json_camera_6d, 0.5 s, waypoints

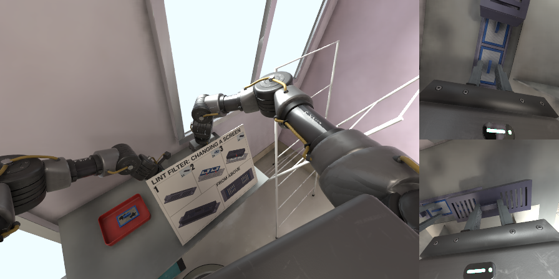R -39 74 798, -7 62 78, 78 -45 43, 35. L -176 189 764, 33 43 84, 62 57 -54, 28. Base. Camera 1591, 0 -69 -73
{"right": {"position": [-0.039, 0.074, 0.798], "rotation": [-0.619, -0.638, 0.458, 0.783, -0.453, 0.427], "gripper": 0.035}, "left": {"position": [-0.176, 0.189, 0.764], "rotation": [0.710, -0.699, 0.085, 0.624, 0.569, -0.536], "gripper": 0.028}, "base": [0.000, 0.000, 0.000]}

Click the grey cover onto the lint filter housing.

{"right": {"position": [-0.039, 0.074, 0.798], "rotation": [-0.619, -0.638, 0.458, 0.783, -0.453, 0.427], "gripper": 0.000}, "left": {"position": [-0.182, 0.176, 0.743], "rotation": [0.711, -0.698, 0.085, 0.624, 0.569, -0.536], "gripper": 0.060}, "base": [0.000, 0.000, 0.000]}
